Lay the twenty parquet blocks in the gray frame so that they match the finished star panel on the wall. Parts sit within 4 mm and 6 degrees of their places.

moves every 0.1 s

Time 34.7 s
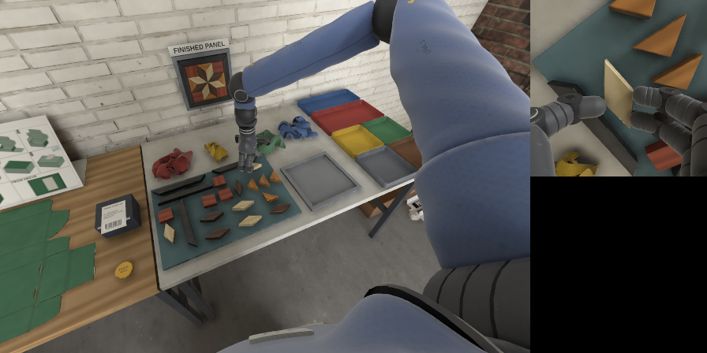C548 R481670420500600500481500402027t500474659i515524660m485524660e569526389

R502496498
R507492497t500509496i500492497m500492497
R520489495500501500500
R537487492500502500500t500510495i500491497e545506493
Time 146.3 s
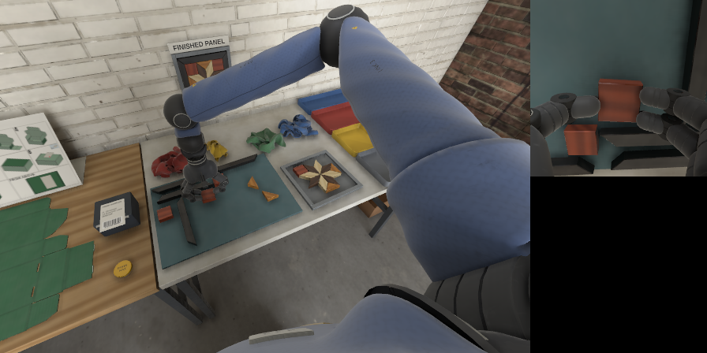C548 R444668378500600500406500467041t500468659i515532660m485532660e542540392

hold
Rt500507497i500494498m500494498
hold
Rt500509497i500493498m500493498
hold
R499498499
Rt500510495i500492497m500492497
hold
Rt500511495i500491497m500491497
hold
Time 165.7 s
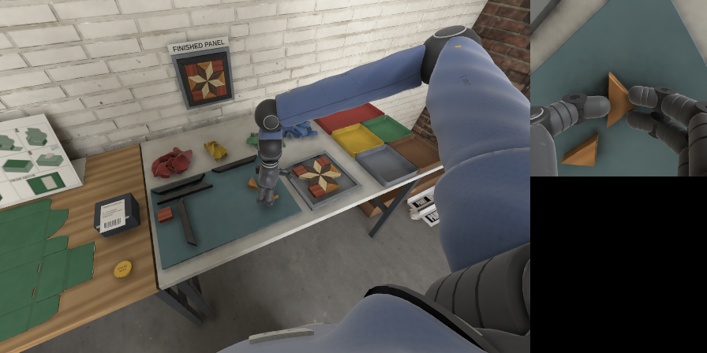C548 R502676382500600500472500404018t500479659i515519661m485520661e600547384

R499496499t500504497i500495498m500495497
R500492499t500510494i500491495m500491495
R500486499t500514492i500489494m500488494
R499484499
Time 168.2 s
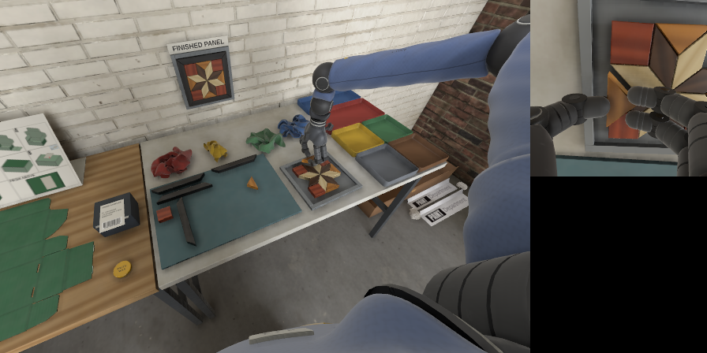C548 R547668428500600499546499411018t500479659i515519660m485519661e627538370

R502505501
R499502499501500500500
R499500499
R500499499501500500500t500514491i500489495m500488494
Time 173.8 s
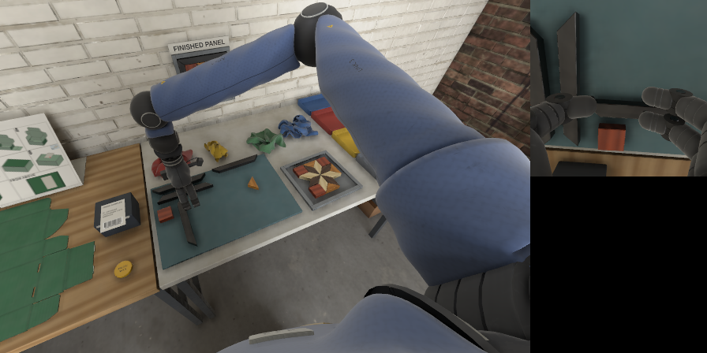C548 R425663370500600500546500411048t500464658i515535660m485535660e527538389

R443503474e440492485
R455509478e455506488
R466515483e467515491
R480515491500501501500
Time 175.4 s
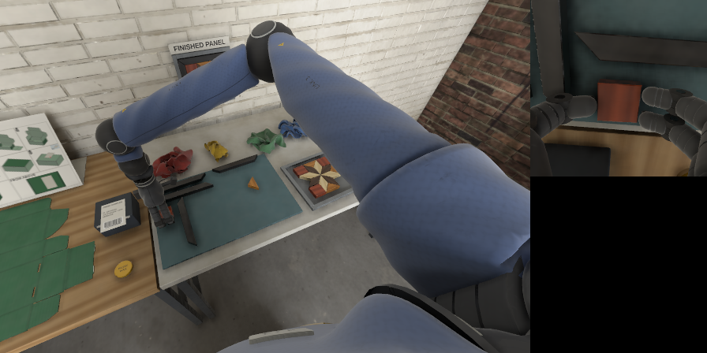C548 R406675361500600500545500411048t500464658i515535660m485535660e502545383

hold
R500500499
Rt500503500i500496500m500496500
Rt500504500i500495500m500495500
Rm500495500
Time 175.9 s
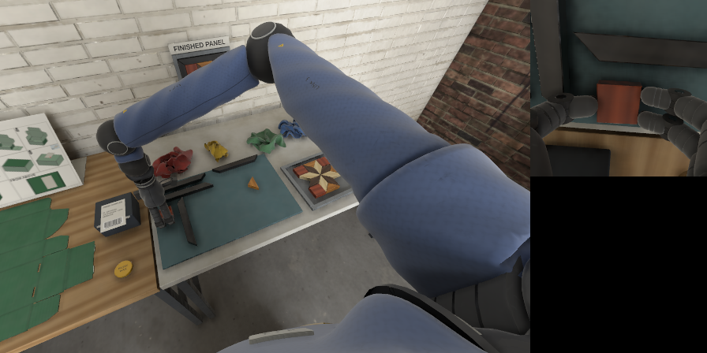C548 R406676361500600500545500411044t500466658i515532660m485532660e502545383

Rt500502500i500499500m500499500
Rt500504499i500497499m500498499
hold
R499499499t500505499m500497499
R500496499i500497499
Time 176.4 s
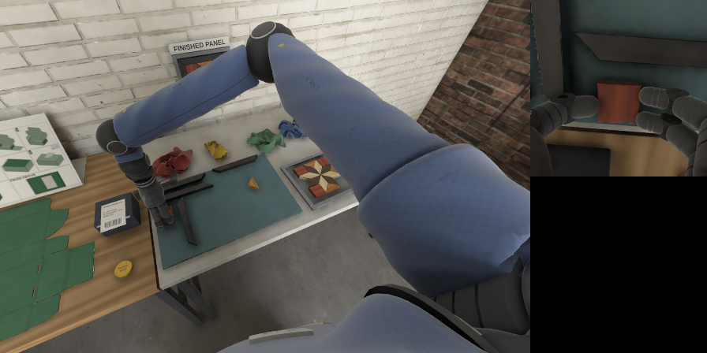C548 R406676362500600500545500411041t500468659i515531660m485531660e502545383

R500492499
R500487498
R499484498
R499486498t500505498i500496499m500496499
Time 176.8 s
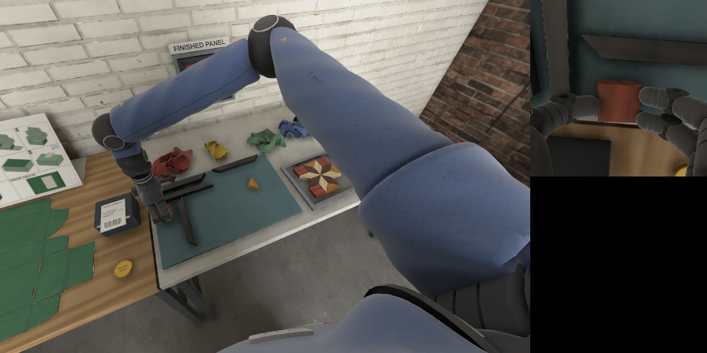C548 R406670361500600500545500411041t500468659i515531660m485531660e503542383

R498490498
R498494498t500506497i500495498m500495498
R499497498
Rt500507497i500494498m500494498
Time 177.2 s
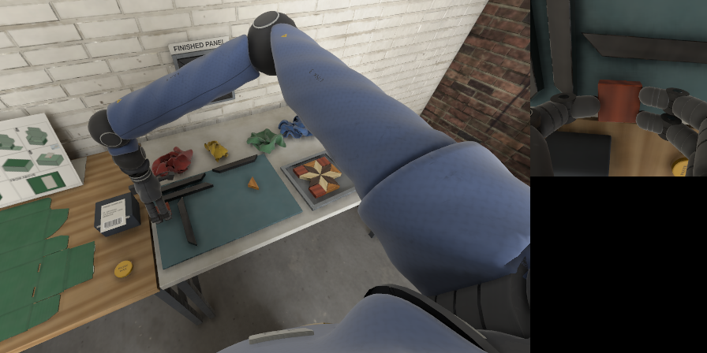C548 R406669361500600500545500411041t500468659i515531660m485531660e503541383

hold
R500498499t500508497i500493498
R504495501
R512491503t500509496i500492497m500493497
R530488507e527490508
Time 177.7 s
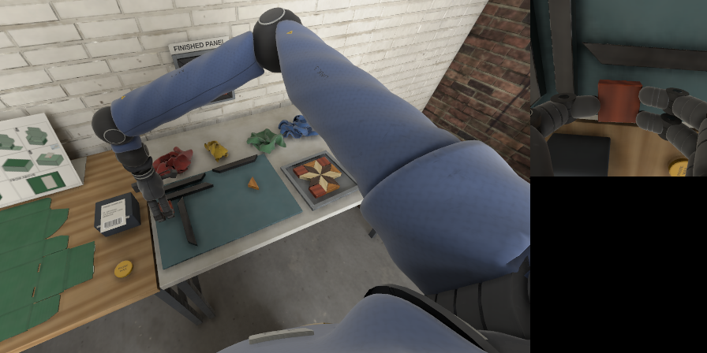C548 R410666362500600500545500411041t500468659i515531660m485531660e506539384

R546488511t500511496m500492498e543488512
R557490514e554489513
R562495514t500512495i500491497m500491497
R563498514
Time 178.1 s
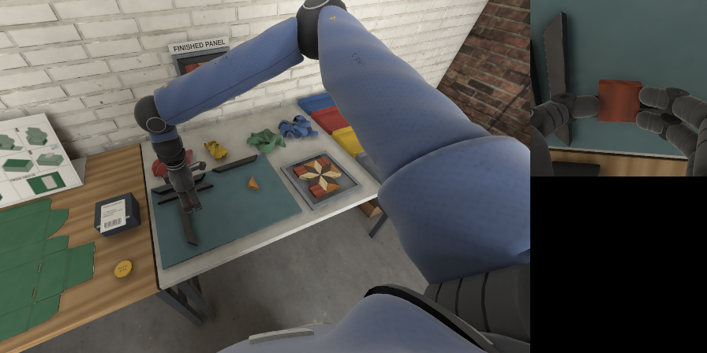C548 R435663369499600500545501411041t500468659i515531661m485531660e528534389

R562498514t500512494i500490496m500490496
R560498513e558495503
R561498514t500513494i500489496m500489496e559494500
R563498514e564498498
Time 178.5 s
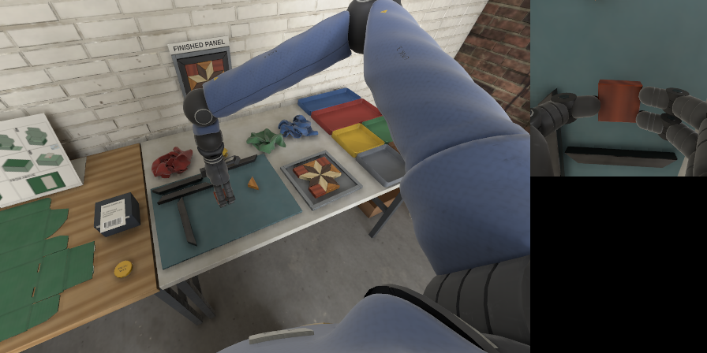C548 R462663375499600500545501411040t500468659i515531661m485531660e555532391

R564498515t500514493i500488495e564497494
R563499515
R562499515t500515493i500487495m500488495
R561498515
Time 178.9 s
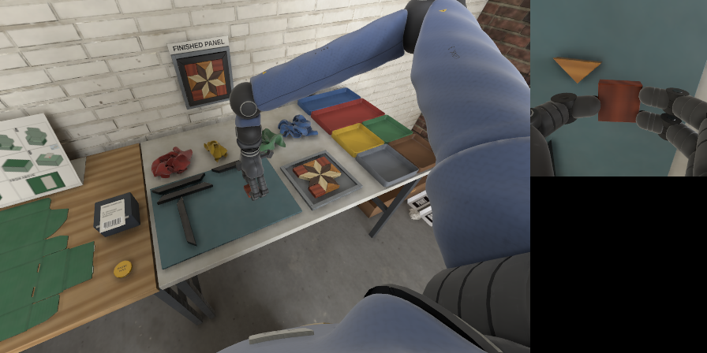C548 R489663383499600500545500411040t500468659i515531661m485531660e584531387

R562498513t500516492m500487495e560500482
R564498513e560498478
R564499513e560500475
R563500514e557505473
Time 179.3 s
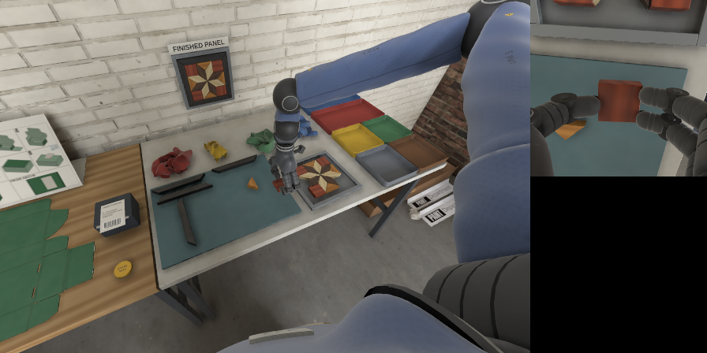C548 R517663389499600500545500411040t500468659i515531661m485531660e611531378

R562500515500500499500e555505471
R562499514e552505469
R562497514e550506467
R562496514e546506466
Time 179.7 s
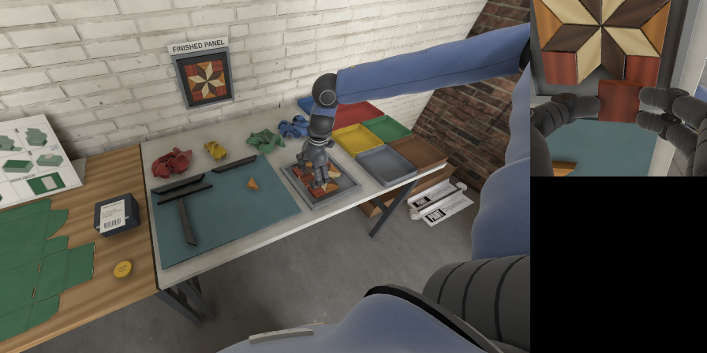C548 R544663396499600499546500411040t500468659i515531661m485531660e634533364

R562498514e544506465
R560499514e538508467
R557503512e534511469
R547508510e525511476
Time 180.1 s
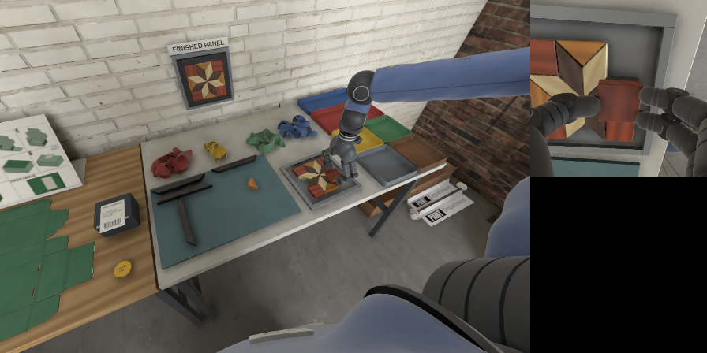C548 R570664403499600499546500411040t500468659i515531661m485531660e652536349

R534511508e515514485
R519511505e509515492
R508509502e503513498
R502505500
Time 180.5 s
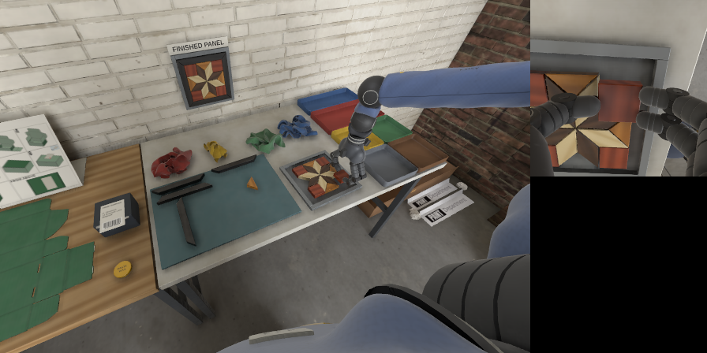C548 R577670405500600499546499411040t500468659i515531661m485531660e656541345

R500502500
hold
R499498499
hold
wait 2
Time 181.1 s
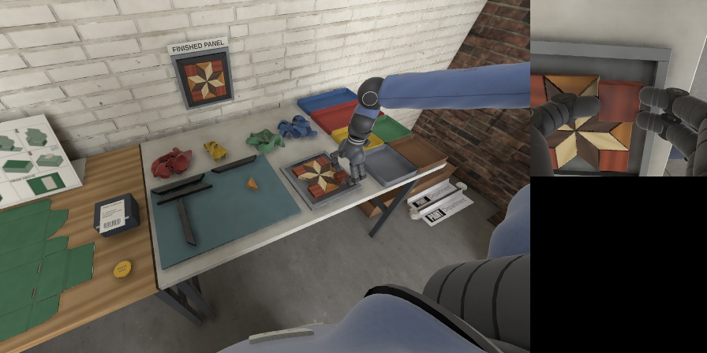C548 R578670405500600500546500411040t500468659i515531661m485531660e656542345

R499503499500499500500
R499508499
R500510499
R500508499
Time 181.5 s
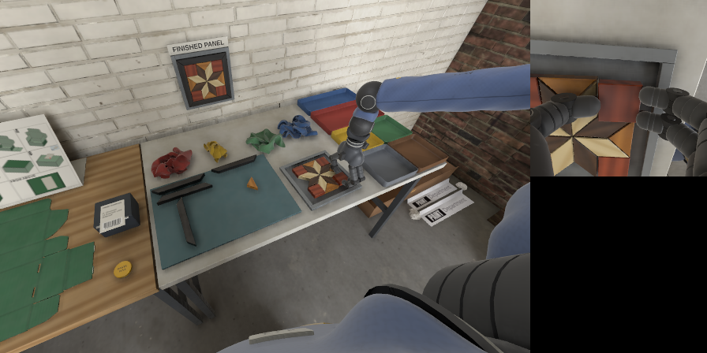C548 R578674405500600499546499411040t500468659i515531661m485531660e656543346

R498504499
R497501499
R498500499
R498500499
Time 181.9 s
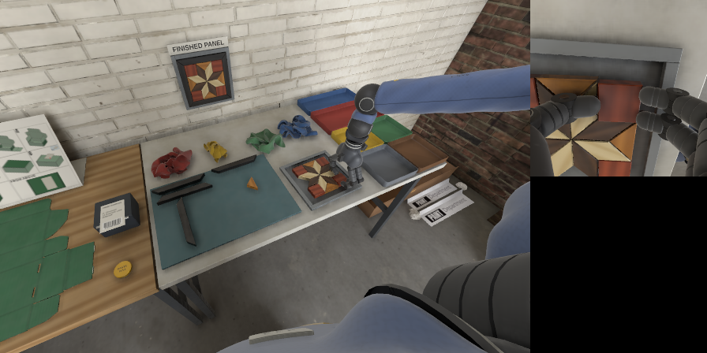C548 R577675406500600500546500411040t500468659i515531661m485531660e655544347

hold
hold
R500498499
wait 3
Rt500509496i500493498m500493498
Rt500501500i500499500m500499500
Rt500498500i500502500m500502500
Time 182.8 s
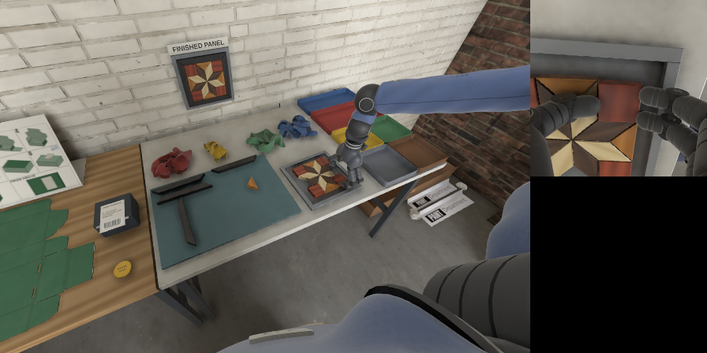C548 R577675406500600500546500411041t500468659i515531661m485531661e655544347

Rt500497500i500503500m500503500
Rt500496500i500504501m500504501
Ri500503500m500502500
Ri500501499
Rt500499499i500500499m500500499
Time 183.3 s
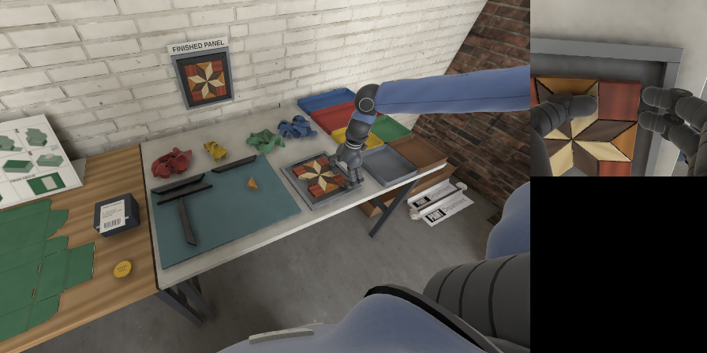C548 R577675406500600500546500411048t500464659i515535660m485534660e655544347

hold
hold
R499489499
R498479499
R494473499500502500500
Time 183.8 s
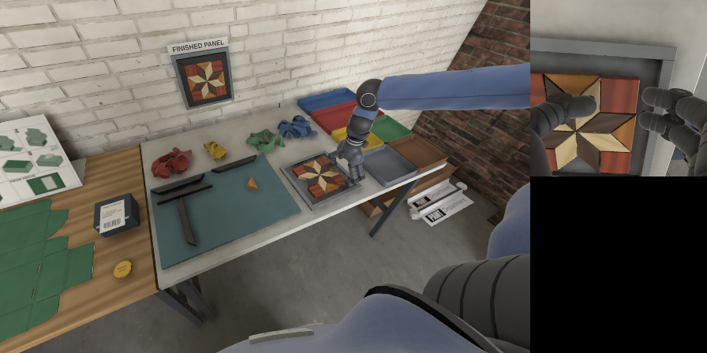C548 R576670406500600500546500411048t500464658i515535660m485534660e656543346

R487473499500506500500t500504500i500496500m500496500
R469481498500515500500t500511500i500489500m500489500e484491516
R452489496500523499500t500503499i500497499m500497499e471491529
R440493495500529499500t500503500i500498500m500498500e462494536
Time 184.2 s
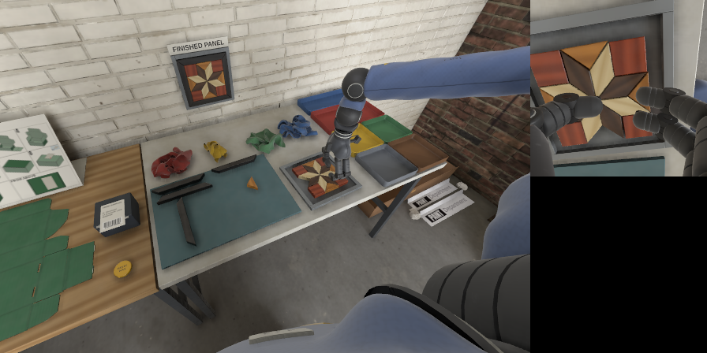C548 R561663405500600500521500402035t500470658i515528660m485528660e649538352

R435497494500532500500t500503500i500496500m500496500e458497537
R434498494500532501500t500504500i500495500m500495500e457498535
R435498493500532501500i500495500m500495500
R435497494500533501500i500498499m500498499
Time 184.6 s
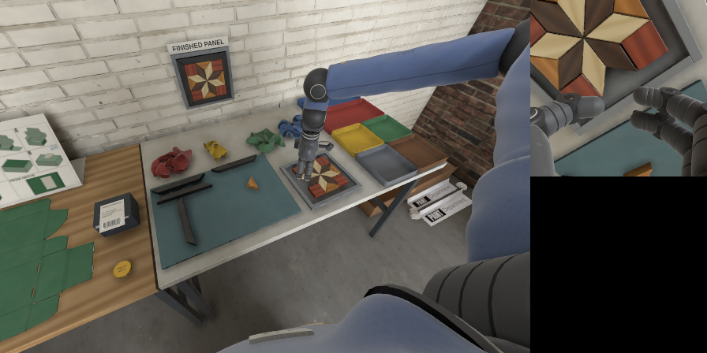C548 R533662402500600500472500404029t500473658i515524660m485524660e630537368

R435499495500533500500t500506498i500495498m500495498e449506532
R434499495500533500500t500499500i500499500m500499500e446504530
R434498494500532501500t500504498i500495499m500495499e447505526
R436500494500532501500t500499501i500502501m500502501e450507522
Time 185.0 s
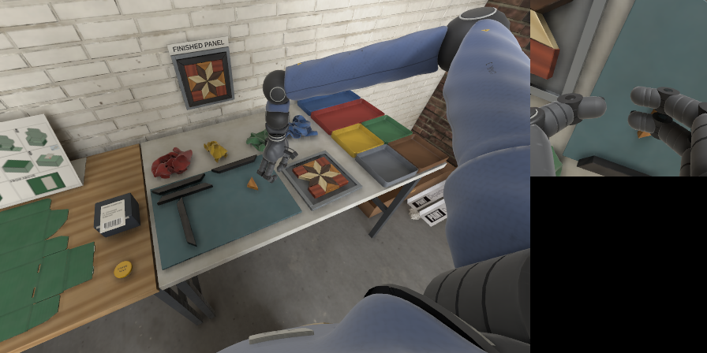C548 R505663400501600500430500429023t500476657i515521659m485521659e606539381

R440504494500530501500t500500501e451511519
R451509495500524501500e460515514
R463512496501518501500e468515511
R480514496501511500500
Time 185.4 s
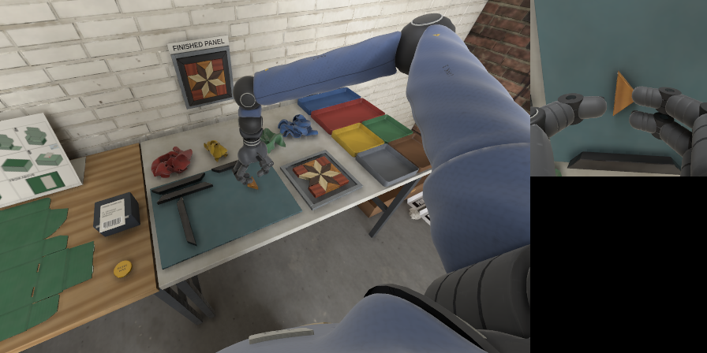C548 R486668398500600500410500456026t500475658i515524660m485523660e587544388

R490511498501505501500
R497509499500502501500
R499502500
R500500499
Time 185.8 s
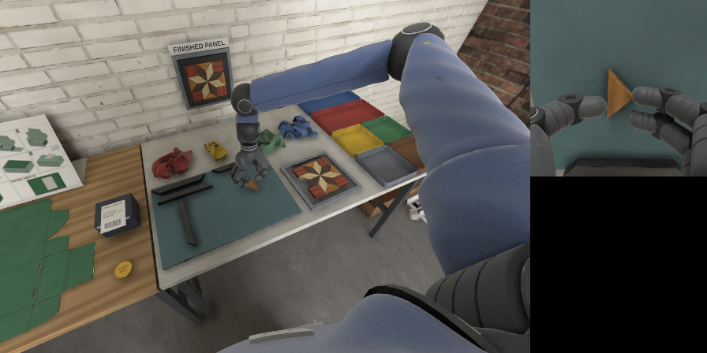C548 R484672398500600500409500459026t500475658i515524660m485523660e584547389

hold
hold
hold
R500504499
R500509500
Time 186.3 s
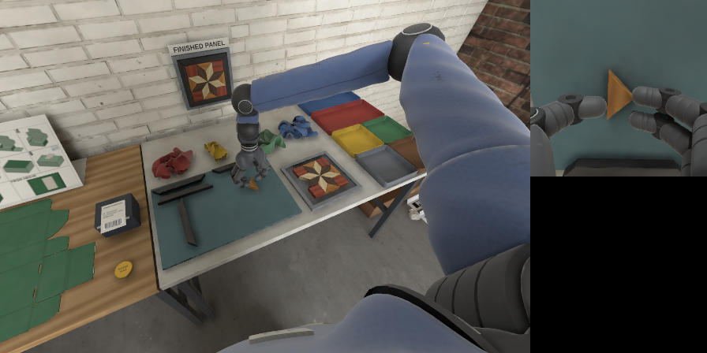C548 R484673398500600500409500458026t500475658i515524660m485523660e584548389

R500510500
R499507500
R499504499
hold
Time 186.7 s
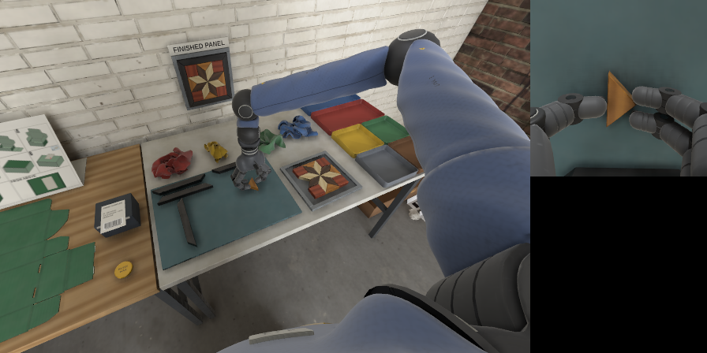C548 R484677399500600500409500458026t500475658i515524660m485523660e583550389

R500499498
R500499499t500504500i500496500m500496500
Rt500505500
Ri500495500m500496500
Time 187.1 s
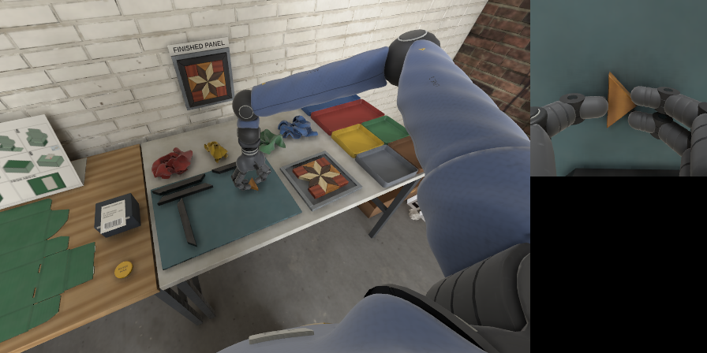C548 R484677399500600500409500458021t500478658i515521660m485521660e584550389

Rt500503500i500495500m500496500
Rt500498500i500500501m500500501
Rt500504497i500496498m500496498
Rt500510494i500492495m500492495
Rt500515492i500488494m500488494
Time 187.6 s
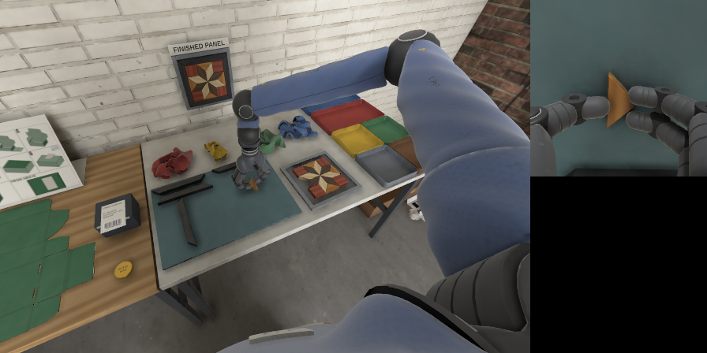C548 R484677399500600500409500458018t500479658i515519660m485520660e584550389

hold
R499495499
R499491499
R500486499i500487494m500487494
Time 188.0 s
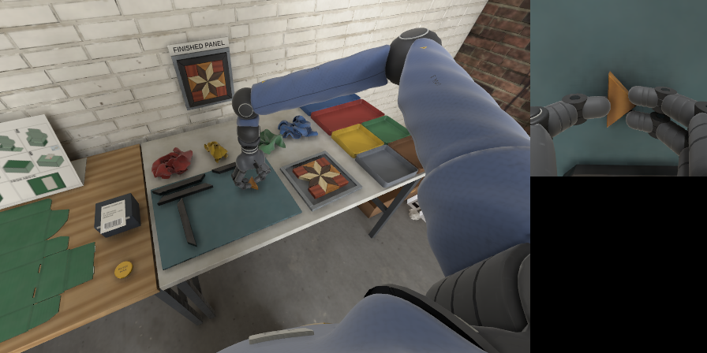C548 R484675399500600500409500458018t500479659i515520660m485520660e584549389

R500484499
R499486499
R499490499e500492500
Re499494500
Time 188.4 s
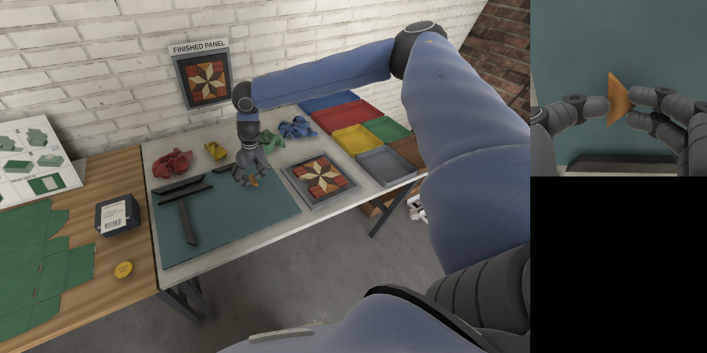C548 R484670399500600500409500458018t500479659i515519660m485519660e585546388

hold
hold
R499497499
hold
hold
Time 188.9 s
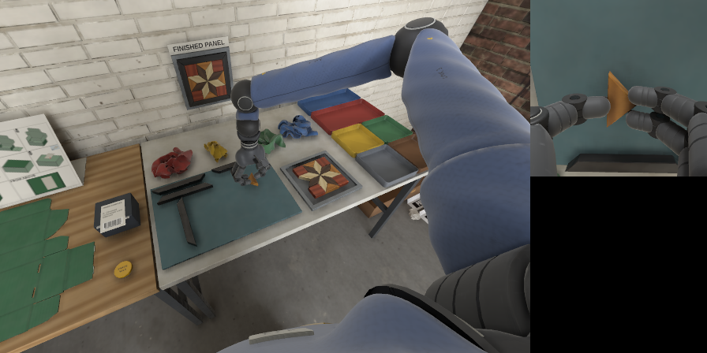C548 R484669399500600500409500458018t500479659i515519660m485519660e584545388

R502494499500496500500
R505489499500491500500
R512487499500480500500
R519488499500469500500
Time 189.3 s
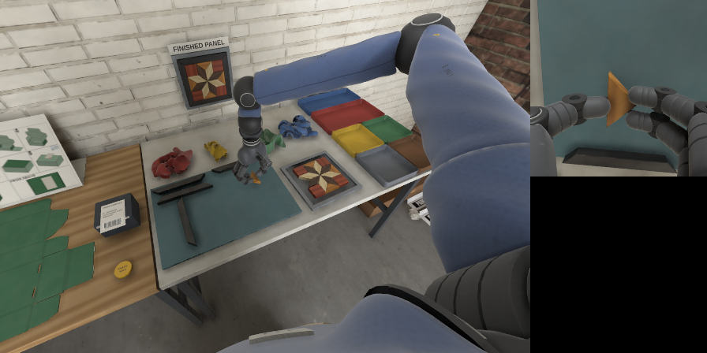C548 R487666399500600500417500444018t500479659i515519660m485519660e587542388

R524490500500461500500
R526494501500458500500e522489492
R527497501500456499500e521489492
R526497501500456499500e520491492
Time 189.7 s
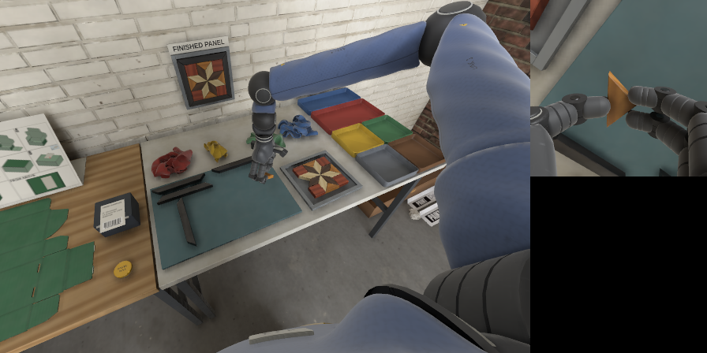C548 R498663400500600500465500406018t500479659i515519660m485519660e597536384

R525498501500456500500e522492491
R526498500500456500500e521494491
R526498500500456499500e522495491
R525498501500456500500e521493490
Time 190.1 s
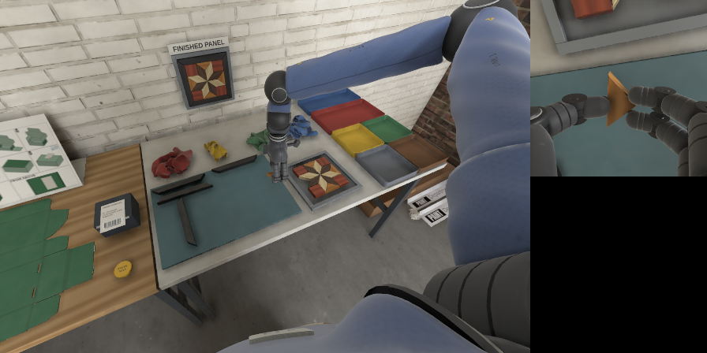C548 R510663400500600500531500405018t500479659i515519660m485519660e606533380

R525499501500457500500e520493490
R525499500500457500500e519494490
R525499501500457500500
R524500501500458500500
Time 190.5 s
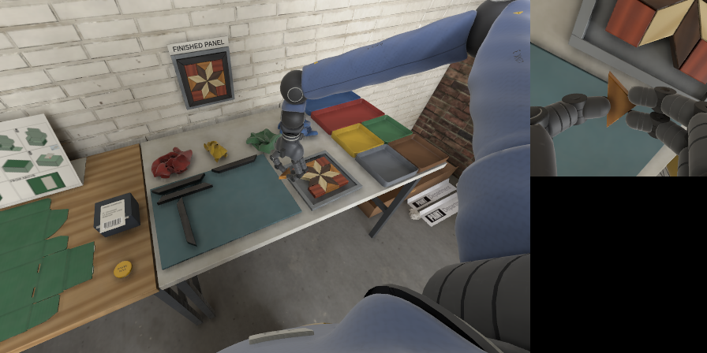C548 R521663401500600499582500443018t500479659i515519660m485519660e615530376

R525499501501458500500
R525499500501458499500e518494489
R525500500500459499500e515494490
R523500501500460500500e517497489
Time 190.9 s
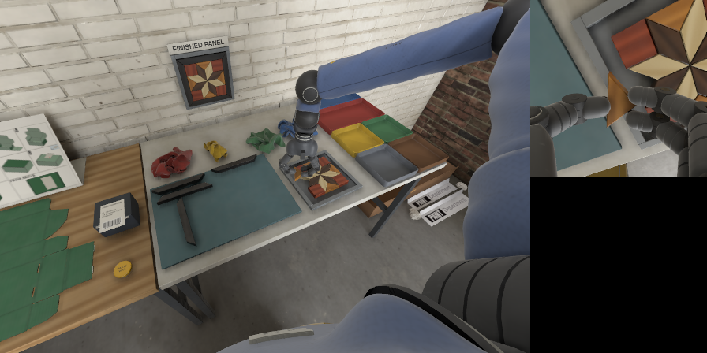C548 R532663402500600500600500504018t500479659i515519660m485519660e622527371

R520506501500466500500e518511491
R516511500500474500500e518526493
R510513500500484499500e514527496
R505511499500491499500e508521498
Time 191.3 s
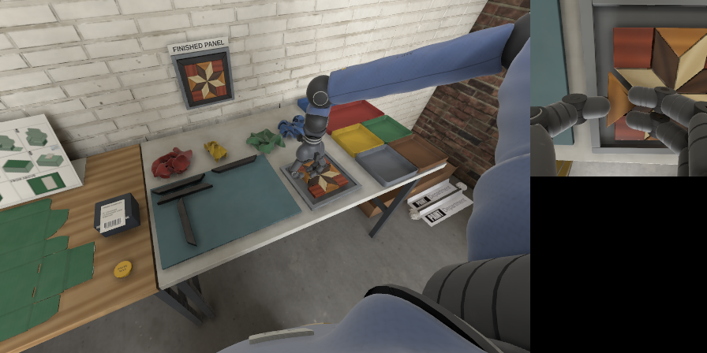C548 R539668403500600500590500543018t500479659i515519660m485519660e629535368

R501505498
R499501498
R499499499501500500500
hold
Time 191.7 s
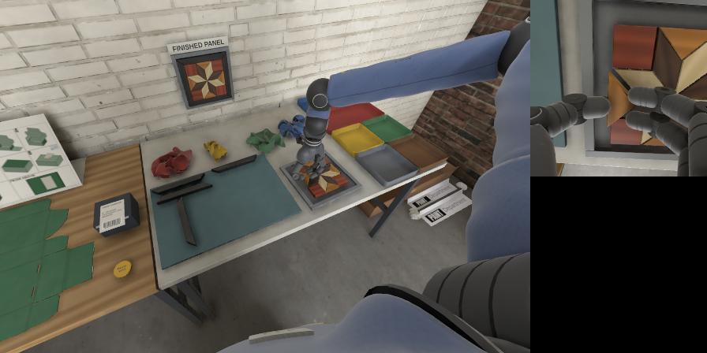C548 R540670403501600500589499546018t500479659i515519660m485519660e630537368

hold
hold
R499503498
R499507498
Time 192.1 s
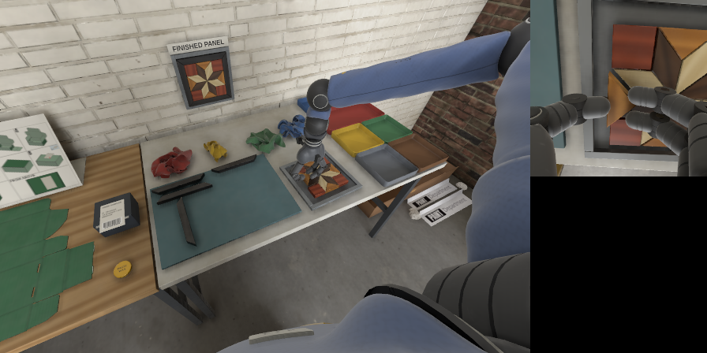C548 R540671403501600500589499546018t500479659i515519660m485519660e630537368

R500509499
R500507500
R501504500500500501500
R501501500
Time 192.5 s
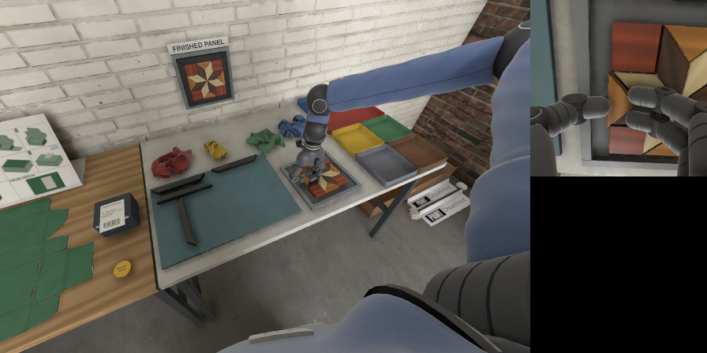C548 R540674403500600500589500546018t500479659i515519660m485519660e630539368

R501500499
R500499499
Rt500515490i500488494m500488494
hold
hold
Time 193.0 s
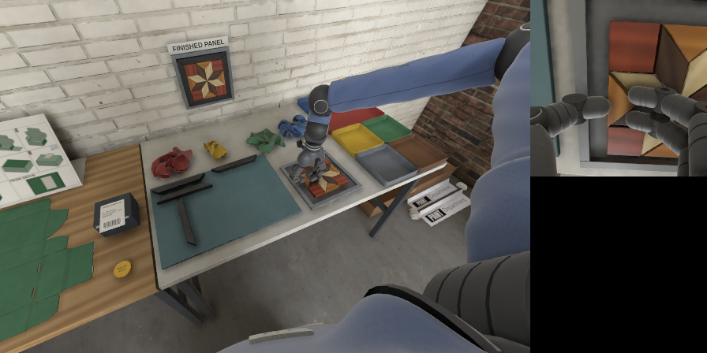C548 R540675403500600500589500546018t500479659i515519660m485519660e630540368

Rt500508495i500494497m500494497
Rt500500501i500499500m500499500
Rt500498500i500502500m500501500
Rt500497500i500503500m500503500
Rt500496499i500505500m500505500
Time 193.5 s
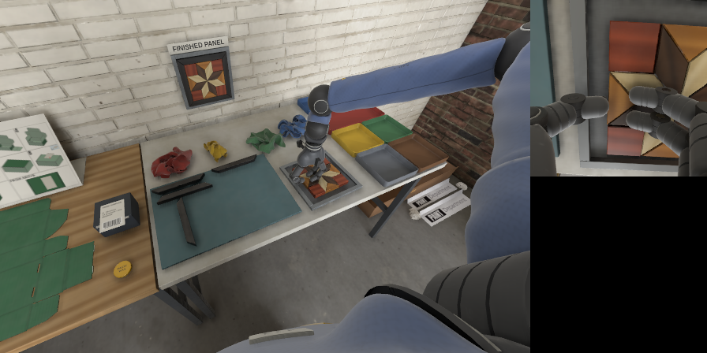C548 R540675403500600500589500546021t500477659i515521660m485521660e630540368

Ri500503500m500504500
Rm500502500
hold
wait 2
R500489499
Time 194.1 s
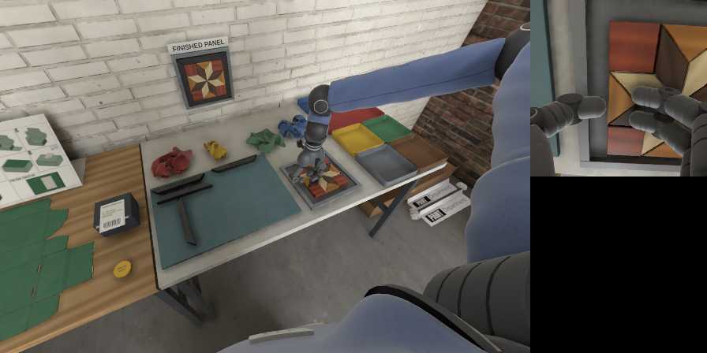C548 R540675403500600500589500546026t500475658i515523660m485524660e630540368

R499480499
R494474500500503499500
R487473501500507499500
R471480507500517500500e476490514
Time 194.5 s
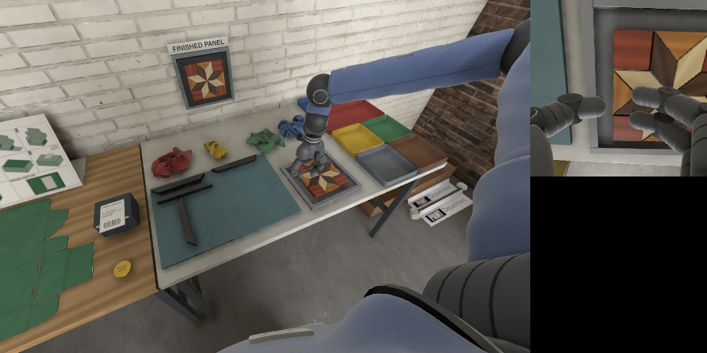C548 R538665404500600500591500541026t500475658i515523660m485524660e630536368

R455488513500527500500e463496523
R444495517500533500500e452502528
R440499519500536500500
R437499519500538500500
